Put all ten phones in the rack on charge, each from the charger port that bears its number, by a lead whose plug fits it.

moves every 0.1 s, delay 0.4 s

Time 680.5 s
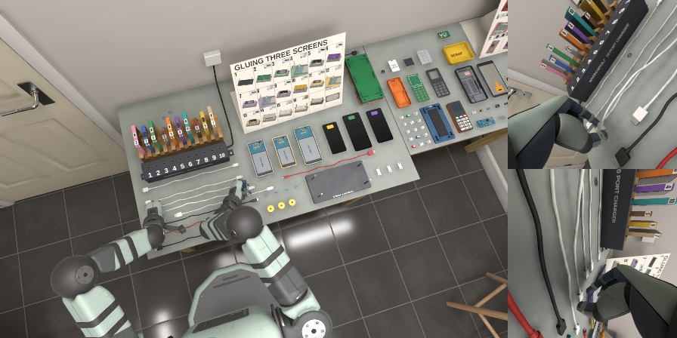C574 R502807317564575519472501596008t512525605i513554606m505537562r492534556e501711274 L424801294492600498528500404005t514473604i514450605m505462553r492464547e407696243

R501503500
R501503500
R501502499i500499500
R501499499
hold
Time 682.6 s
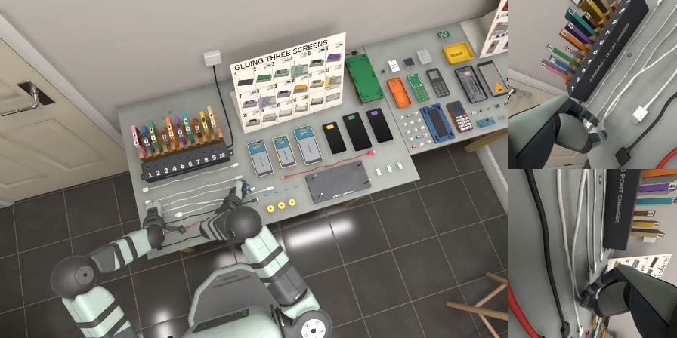C574 R502809317564574519472500596000t508532604i516540604m505537560r492534554e500713274 L424801294492600498528500404005t514473604i514450605m505462553r492464547e407696243

R501499499t508510495i500503503m500500498r500500498
Rt507511494i499502502m500500498r500500498
Rt507513492i500498498m500500498r500500498
Ri501496496r500501498
Rt505511494i501496497m500499499
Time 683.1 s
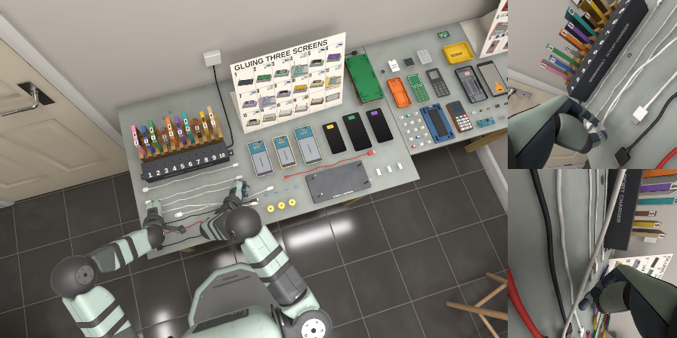C574 R502809317564574519472500596000t508550596i519518591m505539556r492534551e500713274 L424801294492600498528500404005t513473604i514450605m505462553r492464547e407696243

R501498499t505510494i501498499
R502493499500500502500t503502499i498507505m500497501r500500502
R502487499499500505500t502487506i496521510m500496504r500499505
R503483499498500507500t502475508i495529511m500497503r500499507
R504482498497500509500t502476507i495531510
R506483497497500510500t503480505i496524507m500499503r500500503
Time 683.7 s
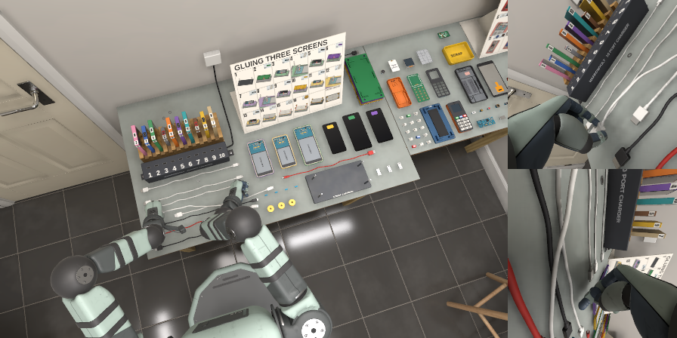C574 R502809317564574519472500596000t511553596i519520593m505541557r492535548e501712274 L424801294492600498528500404005t513473604i514450605m505462553r492464547e407696243

R506484495497500511500i497522507
R507485493497500512500t504490502
R507486492497500512500
R508488490496500512500
R508490488496500512500
